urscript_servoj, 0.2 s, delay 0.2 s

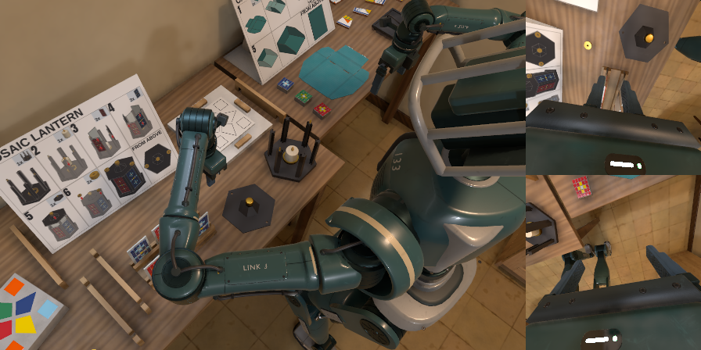R joints 100 74 -88 128 -81 97 -126, 342 -293 233, 0 0 -100, 0 -100 0, 110. L joints 81 58 -76 106 87 -97 -38, 447 274 186, 0 -1 -100, -100 -9 0, 30. Torso joints 384. Base. Camera 18 544 1039, 34 -38 -86, -67 -74 6
servoj([1.7537, 1.2944, -1.5443, 2.2259, -1.4061, 1.6995, -2.1984]) # right
rq_move(0) # right
servoj([1.4122, 1.0042, -1.3214, 1.8451, 1.5235, -1.7011, -0.6566]) # left
rq_move(186) # left
set_torso([0.384])
set_base([0.000, 0.000, 0.0000])

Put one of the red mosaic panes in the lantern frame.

servoj([1.7578, 1.2929, -1.5414, 2.2230, -1.4013, 1.7047, -2.1990]) # right
servoj([1.3981, 1.1179, -1.3561, 1.7552, 1.5045, -1.6469, -0.8570]) # left
rq_move(187) # left
set_torso([0.382])
